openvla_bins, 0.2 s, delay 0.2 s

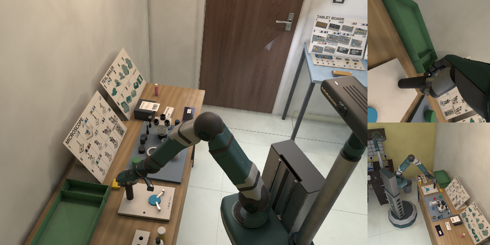R -253 278 1467, -7 46 88, -100 0 -8, 25, tips 15 26 124, 24 67 125, 6 67 125. Base. Camera 1321, 4 -75 -66

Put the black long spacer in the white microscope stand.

128 126 126 128 128 128 81 127 120 130 128 134 129 128 134 130 128 128 128
